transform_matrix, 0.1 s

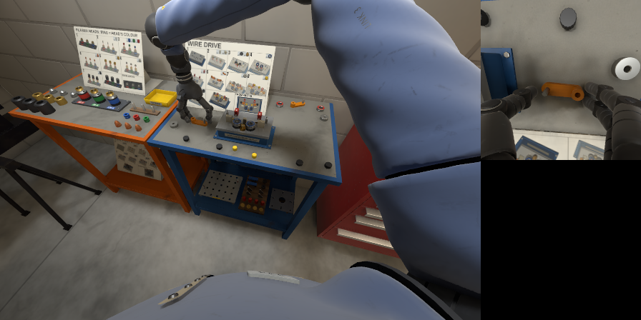R 811 140 30, -4 -10 -99, 37 92 -10, 85, tips 0 -55 176, 15 53 178, -15 53 178. Base. Camera 134 -7 535, 63 -5 -77, -7 -100 0
matrix: -0.927 0.372 -0.040 0.811 0.374 0.922 -0.097 0.140 0.001 -0.104 -0.995 0.030; gripper: 0.085; thumb: 0.000 -0.055 0.176; index: 0.015 0.053 0.178; middle: -0.015 0.053 0.178
base: 0.000 0.000 0.000

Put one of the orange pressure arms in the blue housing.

matrix: -0.927 0.372 -0.040 0.810 0.374 0.922 -0.096 0.141 0.001 -0.104 -0.995 0.029; gripper: 0.077; thumb: 0.000 -0.050 0.176; index: 0.015 0.049 0.178; middle: -0.015 0.049 0.178
